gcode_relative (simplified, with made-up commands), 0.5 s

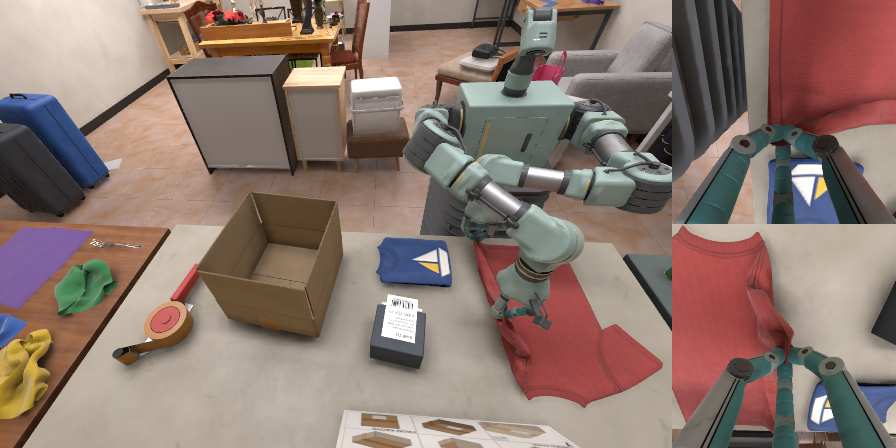R 588 -85 910, 3 0 -100, -47 -88 -1, 2, tips 0 -7 148, 9 7 148, -7 5 148. L 318 -82 870, 0 10 -99, 85 53 5, 0, tips 0 5 148, 5 -3 148, -10 -7 148. Base. Camera 965 -385 1561, -69 -13 -71, -12 99 -7

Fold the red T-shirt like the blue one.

T1 G91 G1 X9.7 Y-26.4 Z-4.2 A0.0 B0.0 C0.0 S41.6
T2 G91 G1 X-0.6 Y-22.0 Z-18.4 A2.6 B-0.2 C0.0 S45.4
